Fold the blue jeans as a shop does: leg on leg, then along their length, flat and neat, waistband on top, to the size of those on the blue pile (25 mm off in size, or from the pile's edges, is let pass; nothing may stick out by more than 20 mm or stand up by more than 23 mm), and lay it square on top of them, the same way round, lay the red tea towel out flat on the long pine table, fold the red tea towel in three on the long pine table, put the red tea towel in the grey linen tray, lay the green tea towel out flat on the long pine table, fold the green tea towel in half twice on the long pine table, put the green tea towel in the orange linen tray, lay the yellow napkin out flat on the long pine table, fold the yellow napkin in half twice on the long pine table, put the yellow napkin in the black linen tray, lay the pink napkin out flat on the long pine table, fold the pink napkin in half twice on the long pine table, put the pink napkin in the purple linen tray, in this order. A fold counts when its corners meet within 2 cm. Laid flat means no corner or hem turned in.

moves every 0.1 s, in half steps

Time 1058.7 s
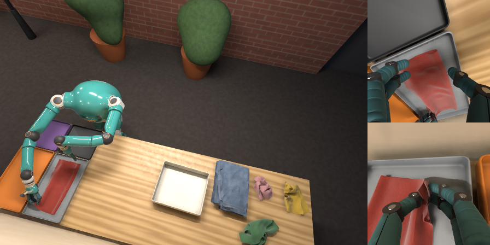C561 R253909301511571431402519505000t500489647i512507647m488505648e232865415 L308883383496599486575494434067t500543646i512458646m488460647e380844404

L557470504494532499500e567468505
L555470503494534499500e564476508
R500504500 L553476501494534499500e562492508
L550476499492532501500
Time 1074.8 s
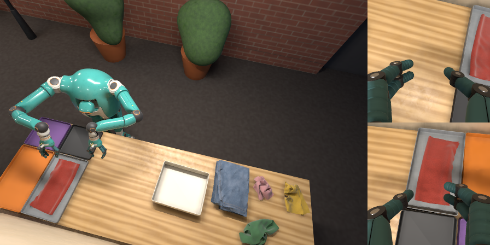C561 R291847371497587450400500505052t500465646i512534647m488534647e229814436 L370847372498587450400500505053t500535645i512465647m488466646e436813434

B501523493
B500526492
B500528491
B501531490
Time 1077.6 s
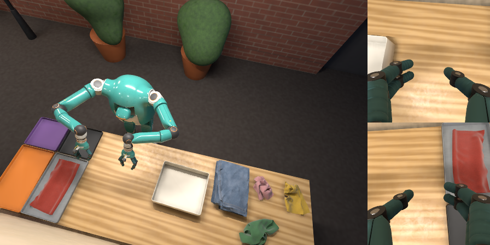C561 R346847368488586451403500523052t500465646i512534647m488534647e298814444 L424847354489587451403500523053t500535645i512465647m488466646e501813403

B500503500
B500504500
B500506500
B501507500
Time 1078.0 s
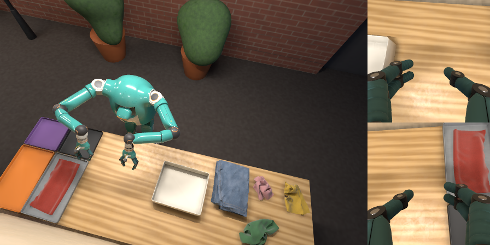C561 R348847367488586451403500523052t500465646i512534647m488534647e299814443 L426847354489587451403500523053t500535645i512465647m488466646e502813403

B501508500
B500509500
B500510500
B500512500
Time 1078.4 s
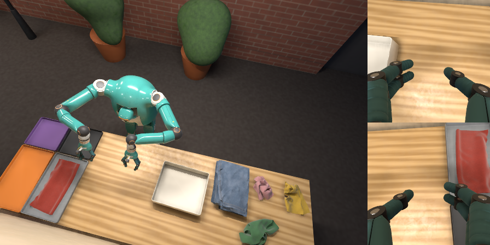C561 R352847366488586451403500523052t500465646i512534647m488534647e303814442 L430847353489587451403500523053t500535645i512465647m488466646e506813402

B500513500
B500514500
B500515501
B500517501
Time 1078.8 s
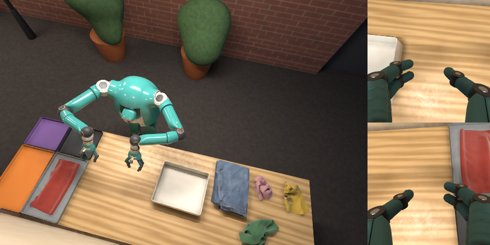C561 R358847365488586451403500523052t500465646i512534647m488534647e309814441 L437847351489587451403500523053t500535645i512465647m488466646e512813401

B500518500
B500519500
B500520500
B500521500
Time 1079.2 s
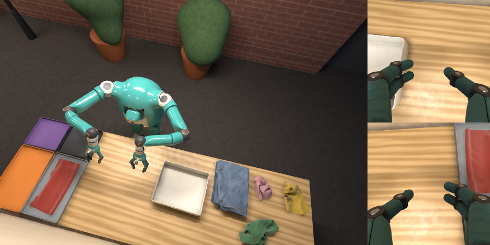C561 R366847363488586451403500523052t500465646i512534647m488534647e317814439 L445847350489587451403500523053t500535645i512465647m488466646e520813399

B500522500
B500523501
B501524501
B501525500
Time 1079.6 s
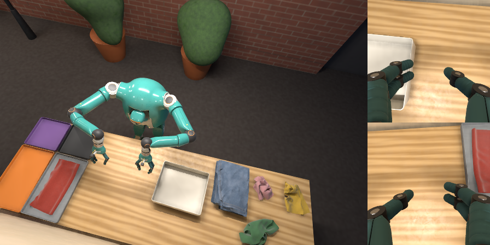C561 R377847360488586451403500523052t500465646i512534647m488534647e327814436 L455846347489587451403500523053t500535645i512465647m488466646e530813397

B500526500
B500527500
B500528500
B500529500
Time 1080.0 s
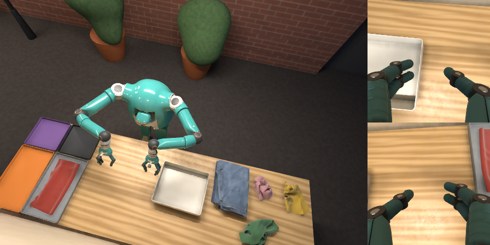C561 R388847358488586451403500523052t500465646i512534647m488534647e338814434 L467846345489587451403500523053t500535645i512465647m488466646e541813394

B500531501
B500531501
B500532500
B501533500
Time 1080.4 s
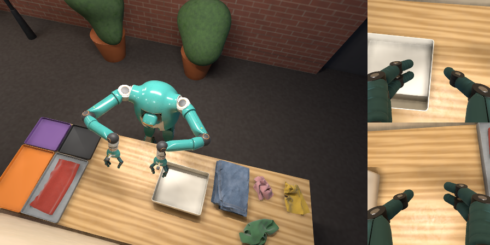C561 R402847354488586451403500523052t500465646i512534647m488534647e352814431 L480847341489587451403500522053t500535645i512465647m488466646e555813391

B501533501
B500534501
B500535500
B500536500
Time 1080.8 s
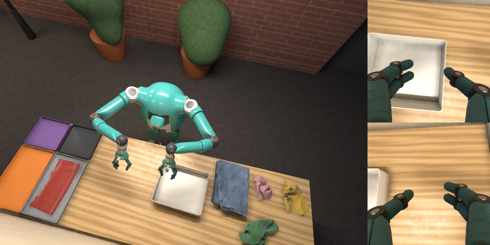C561 R417847351488586451403500523052t500465646i512534647m488534647e366814427 L495847338489587451403500522053t500535645i512465647m488466646e569813388

B500536501
B500537501
B501537500
B501538500
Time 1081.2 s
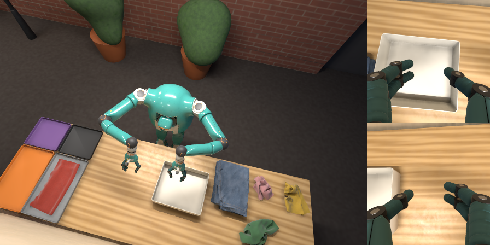C561 R433847347488586451403500523052t500465646i512534647m488534647e382814423 L511847334489587451402500522053t500535645i512465647m488466646e585813384

B500538501
B500539501
B500539500
B500540500
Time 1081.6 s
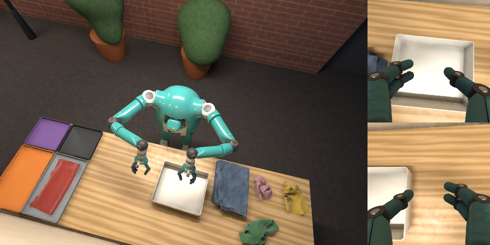C561 R449847343489586451403500522052t500465646i512534647m488534647e398814419 L528846331489587451402500522053t500535645i512465647m488466646e602813381

B500540501
B501541501
B501541500
B500541500
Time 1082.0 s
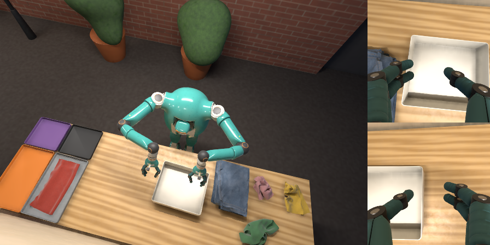C561 R467847339489586451403500522052t500465646i512534647m488534647e416814415 L546847326489587451402500522053t500535645i512465647m488466646e619813377

B500541501
B500541501
B500541500
B501541500
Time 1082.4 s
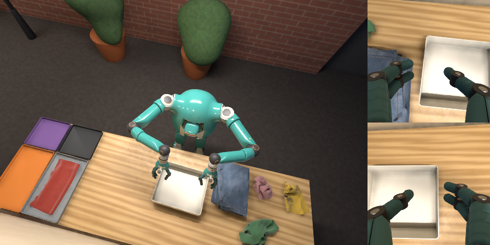C561 R485847335489586451402500522052t500465646i512534647m488534647e433814411 L563847323489587451402500522053t500535645i512465647m488466646e637813373

B501542501
B500542501
B500542500
B500541500
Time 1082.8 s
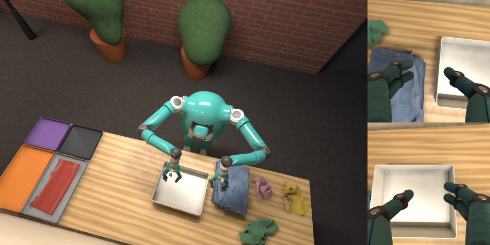C561 R503847331489586451402500522052t500465646i512534647m488534647e451814407 L581847319489587451402500522053t500535645i512465647m488466646e655813369

B500541501
B501541501
B501541501
B500541500
